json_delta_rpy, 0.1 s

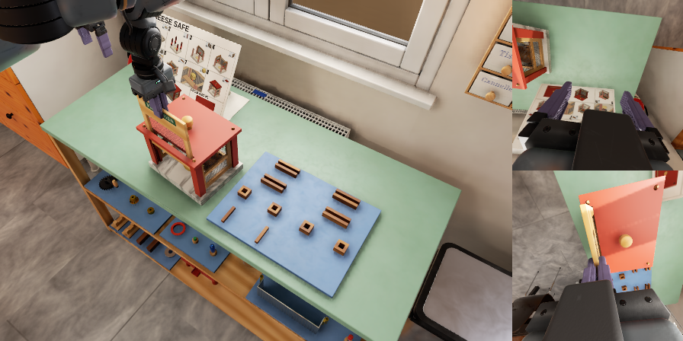R 292 -109 309, 0 0 -100, 99 -11 0, 7. L 394 239 320, -1 0 -100, 12 99 0, 93. Base. Camera -177 -714 978, 52 34 -79, 55 -84 0

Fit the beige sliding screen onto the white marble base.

{"right": {"position": {"x": 0.2, "y": 0.6, "z": -1.9}, "grip": 0.00}}
